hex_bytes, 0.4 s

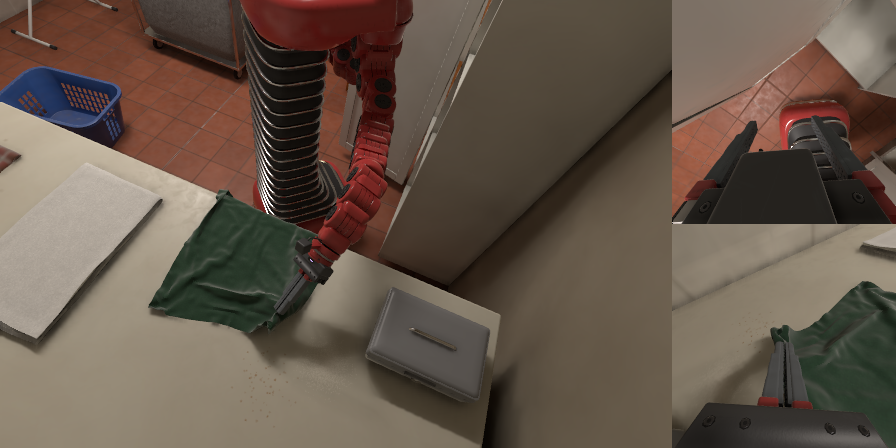R -28 771 256, -54 56 -63, -59 28 76, 2. L 335 1053 1437, 0 100 0, 38 0 -92, 80. Camera 1750, 10 84 53, 99 -12 0

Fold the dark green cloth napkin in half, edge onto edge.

8258117FA817816B62F7C800800800800800800000
